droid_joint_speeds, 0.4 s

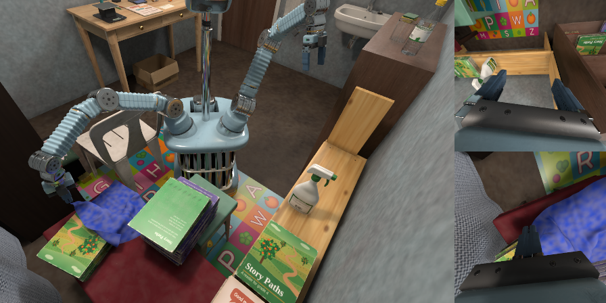R joints 48 40 20 60 -32 69 -58, 515 -612 576, 5 -5 -100, -53 85 -7, 2. L joints -4 -27 -3 74 -33 110 10, 206 452 1010, 29 17 -94, -50 87 0, 94. Torso joints 253. Camera 1108 -85 1476, -66 14 -73, 13 99 7

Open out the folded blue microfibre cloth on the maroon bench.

[-0.04, 0.29, -0.01, -0.43, -0.05, 0.05, -0.22, 0.96, 0.00, 0.00, 0.00, 0.00, 0.00, 0.00, 0.00, 0.00, 0.000]
